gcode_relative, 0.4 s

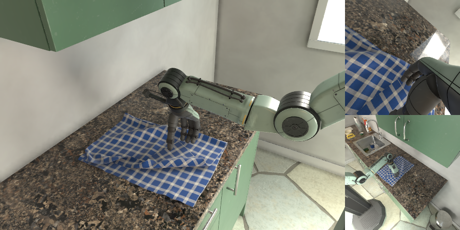R 67 629 43, -31 -1 -95, 95 0 -31, 78, tips 19 7 149, 27 105 150, 5 105 150, -16 105 146. Camera -571 223 681, 68 46 -57, 54 -84 -3

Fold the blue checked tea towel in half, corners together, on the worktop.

G91 G1 X1.6 Y-0.4 Z-5.0 A0.0 B0.5 C0.2 S78.6
